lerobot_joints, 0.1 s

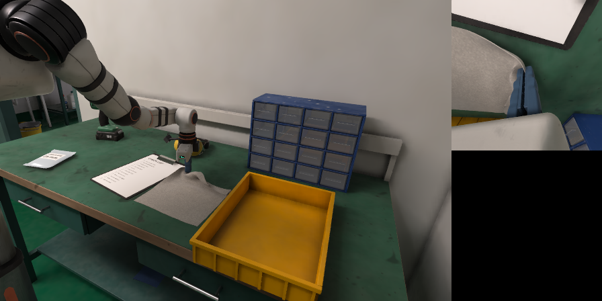R joints 36 -6 43 -6 -80 72, 503 -173 855, 0 -1 -100, 92 39 -1, 2. Torso joints 914. Camera -260 -701 1329, 83 40 -39, 45 -89 4
{"j1.pos": 36.4, "j2.pos": -6.4, "j3.pos": 42.9, "j4.pos": -5.7, "j5.pos": -79.7, "j6.pos": 71.9, "grip.pos": 2, "t1.pos": 914.1}

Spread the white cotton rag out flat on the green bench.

{"j1.pos": 37.7, "j2.pos": -6.6, "j3.pos": 40.8, "j4.pos": -5.7, "j5.pos": -78.9, "j6.pos": 71.2, "grip.pos": 0, "t1.pos": 914.2}
